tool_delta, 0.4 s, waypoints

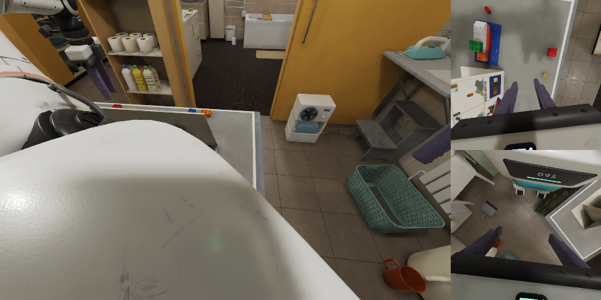R 208 96 32, 0 100 0, -58 0 82, 128. L -438 326 576, 0 100 0, -15 0 99, 44. Base. Head 54 49. Camera 488, 0 75 66, 100 0 0

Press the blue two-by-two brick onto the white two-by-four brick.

R500500500500500500500 L379511522500500444500 B500500500 E499500
